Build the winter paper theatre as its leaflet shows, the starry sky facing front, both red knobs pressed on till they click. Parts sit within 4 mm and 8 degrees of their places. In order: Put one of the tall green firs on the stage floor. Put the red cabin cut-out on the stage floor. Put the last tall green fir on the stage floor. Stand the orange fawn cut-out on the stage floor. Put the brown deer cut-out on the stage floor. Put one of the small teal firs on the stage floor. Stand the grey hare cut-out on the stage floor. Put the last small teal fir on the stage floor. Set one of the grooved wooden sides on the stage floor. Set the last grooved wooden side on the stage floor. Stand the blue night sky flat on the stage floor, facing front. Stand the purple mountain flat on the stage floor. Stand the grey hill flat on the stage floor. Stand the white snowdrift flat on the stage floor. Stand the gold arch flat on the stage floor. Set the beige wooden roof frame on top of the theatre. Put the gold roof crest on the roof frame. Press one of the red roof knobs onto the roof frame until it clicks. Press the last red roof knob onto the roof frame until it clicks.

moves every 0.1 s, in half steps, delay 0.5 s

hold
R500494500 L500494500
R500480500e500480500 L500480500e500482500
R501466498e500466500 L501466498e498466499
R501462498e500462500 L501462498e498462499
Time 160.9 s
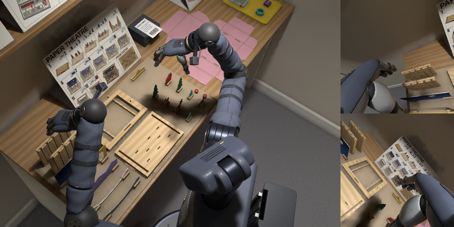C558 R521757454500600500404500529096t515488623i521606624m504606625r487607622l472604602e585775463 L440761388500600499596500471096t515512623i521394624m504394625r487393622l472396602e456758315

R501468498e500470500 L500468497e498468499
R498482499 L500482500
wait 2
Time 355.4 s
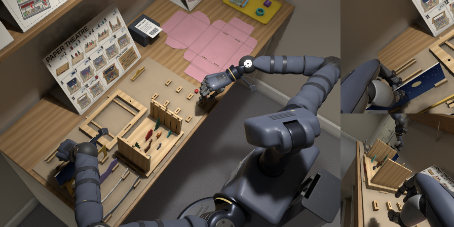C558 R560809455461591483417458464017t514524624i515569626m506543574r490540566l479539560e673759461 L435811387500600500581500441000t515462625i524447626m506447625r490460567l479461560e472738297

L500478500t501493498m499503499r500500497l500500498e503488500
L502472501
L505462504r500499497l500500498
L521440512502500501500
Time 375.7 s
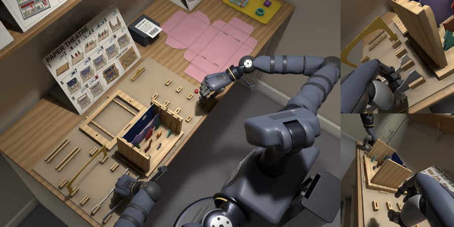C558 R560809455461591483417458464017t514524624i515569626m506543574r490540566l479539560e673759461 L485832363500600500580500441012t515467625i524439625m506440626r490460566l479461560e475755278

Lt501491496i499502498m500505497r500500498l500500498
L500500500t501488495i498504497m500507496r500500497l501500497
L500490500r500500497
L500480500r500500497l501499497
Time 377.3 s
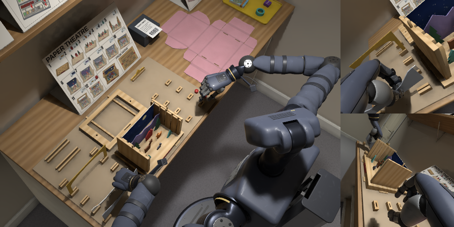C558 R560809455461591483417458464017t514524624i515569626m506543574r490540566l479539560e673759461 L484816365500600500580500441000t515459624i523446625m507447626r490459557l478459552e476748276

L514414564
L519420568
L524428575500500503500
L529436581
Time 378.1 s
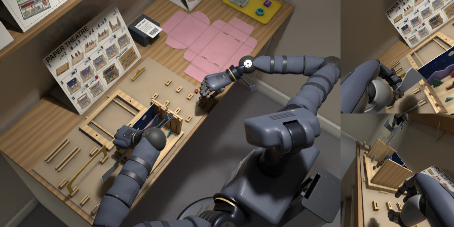C558 R560809455461591483417458464017t514524624i515569626m506543574r490540566l479539560e673759461 L487775386498600501580502441000t515459624i523446625m507447626r490458556l478458551e476724296

L553534578e527500593
L550560562502500501500
L542580537503500503500
L533590514
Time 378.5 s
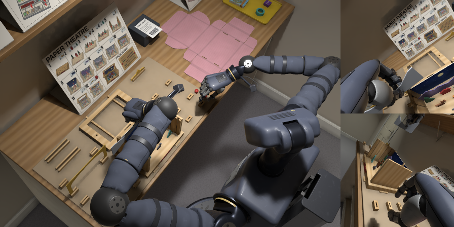C558 R560809455461591483417458464017t514524624i515569626m506543574r490540566l479539560e673759461 L494763405497600501580503441000t515459624i523446625m507447626r490458556l478458551e481714316

L520582501502500501500
L511564496e499522520
L505534497
L501510498i500504499r500499499
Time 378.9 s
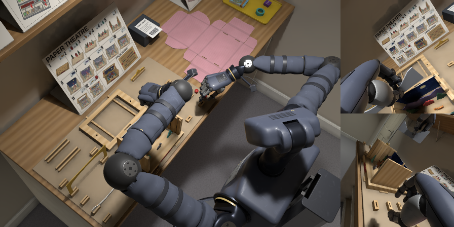C558 R560809455461591483417458464017t514524624i515569626m506543574r490540566l479539560e673759461 L505769423495600502581505441000t515459624i523446625m507447626r490458556l478458551e486713337

hold
hold
hold
hold
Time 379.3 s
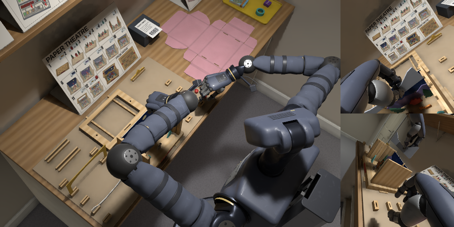C558 R560809455461591483417458464017t514524624i515569626m506543574r490540566l479539560e673760461 L510787424494600503581506441000t515459624i523446625m507447626r490458556l478458551e486720345

L500502500499508502500
L498504499497516503500
L500508497497512503500
L500512497
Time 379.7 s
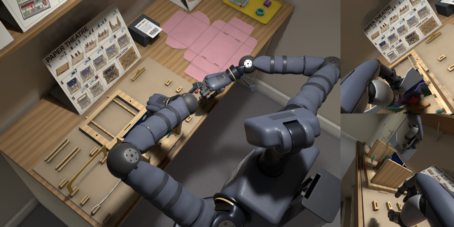C558 R560809455461591483417458464017t514524624i515569626m506543574r490540566l479539560e673760461 L510788424494600503580507441000t515459624i524446625m507447626r490457556l478458550e486720345

L500514500
L500516500
L500518500
L500518500
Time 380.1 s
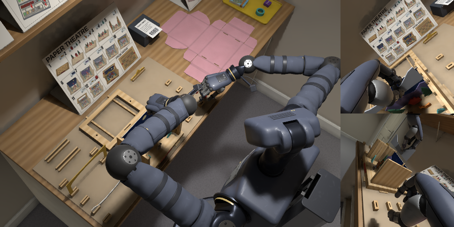C558 R560809455461591483417458464017t514524624i515569626m506543574r490540566l479539560e673760461 L510789424493600502576507435000t515459624i524446625m507447626r490457556l478458550e486721344

L500516500
L501516498
L501516498
L500516500
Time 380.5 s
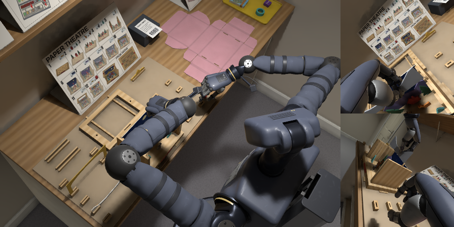C558 R560809455461591483417458464017t514524624i515569626m506543574r490540566l479539560e673760461 L510793424492600502575507435000t515459624i524446625m507447626r490457556l478458550e485723345

L500516500
L500514500
L500508500
hold
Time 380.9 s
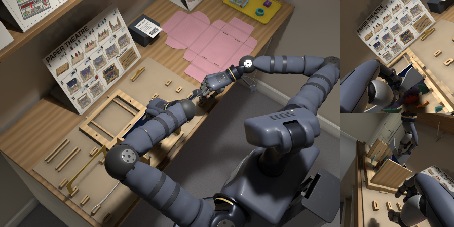C558 R560809455461591483417458464017t514524624i515569626m506543574r490540566l479539560e673760461 L510796424492600502576507435000t515459624i524446625m507447626r490457556l478458550e485724346

hold
L500512497502500501500e503500505
L503526497503500505500
L504544498507502511500
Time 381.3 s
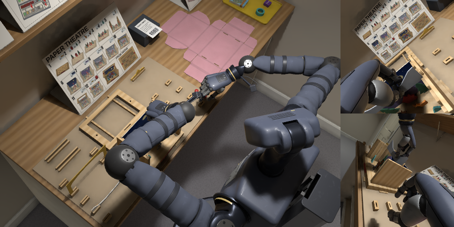C558 R560809455461591483417458464017t514524624i515569626m506543574r490540566l479539560e673760461 L510799424492600502575507435000t515459624i524446625m507447626r490457556l478458550e484726347

L503558497508500512500
L501556498506500508500
L501546498e505526519
L501538498502500501500
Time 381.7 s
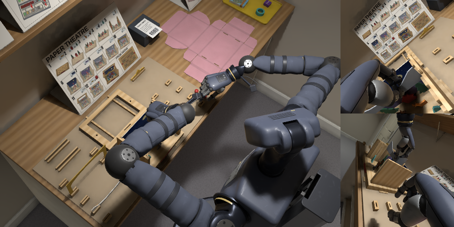C558 R560809455461591483417458464017t514524624i515569626m506543574r490540566l479539560e673759461 L510801424491600503575508435000t515459624i524446625m507447626r490457556l478458550e484727347

L500530500t501492497i499503499m499505497e496530507
L500518500t500497499i500501500m500502499e494524501
Lt500501500i500499500m500499500e497514500
Lt500502500i500498500m500498500
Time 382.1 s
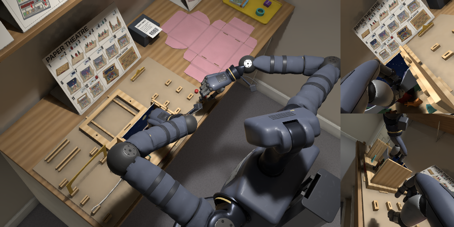C558 R560809455461591483417458464017t514524624i515569626m506543574r490540566l479539560e673759461 L510813424485599507574516435000t515459624i524446625m507447626r490457556l478458550e485733352

Lt500503500i500497500m500497500
Li500497500
Lt500502500i500499500m500497500r500501502l500501501
Lt500502500r500502504l500501503
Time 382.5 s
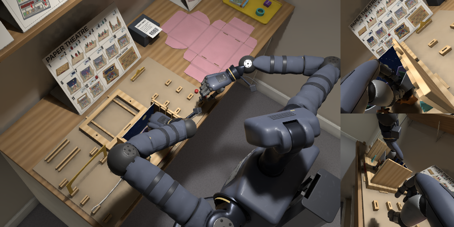C558 R560809455461591483417458464017t514524624i515569626m506543574r490540566l479539560e673759461 L510818424484598508574517435000t515459624i524445626m507446626r490457556l478458550e484738353

L500496500l501502506
L500480500r500501506l500500504
L500464500l500500502
L500456497r500501504l500500502
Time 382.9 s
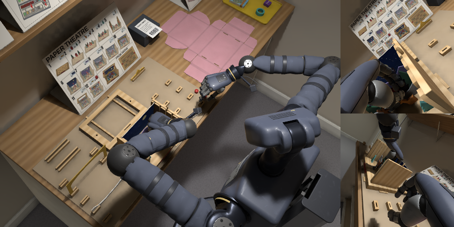C558 R560809455461591483417458464017t514524624i515569626m506543574r490540566l479539560e673759461 L510818424484598508574517435006t515463624i524442625m507443626r490457556l478459551e484739353

L500450497r500500502e503466487
L493440489498500499500r500500502e499456473
L482430477498498496500l500500502e492456454
L467436455498498496500e478462430
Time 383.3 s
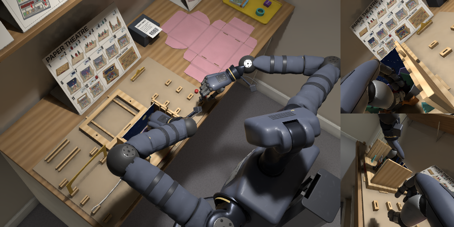C558 R560809455461591483417458464017t514524624i515569626m506543574r490540566l479539560e673759461 L510815424484598508574517435007t515464624i524442625m507441626r490459562l478460556e484738353

L454446433498498496500t500504500i500496500m500497499l501500501e470470408
L443462421497498495500l501501501e469480393
L441478417497498495500e471494388
L440492416497498495500e477506384
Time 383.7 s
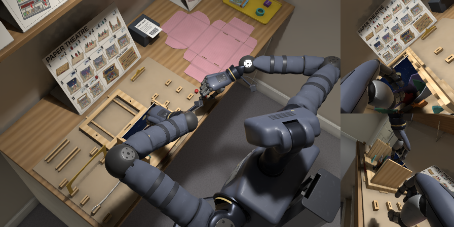C558 R560809455461591483417458464017t514524624i515569626m506543574r490540566l479539560e673759461 L509803422485599507574516435007t515464624i524442625m507441626r490460565l478460558e484730349

L440502416497496495500e482516384
L440514416497496495500e488524386
L441524417498498496500e495532387
L443536421498498496500e502540395
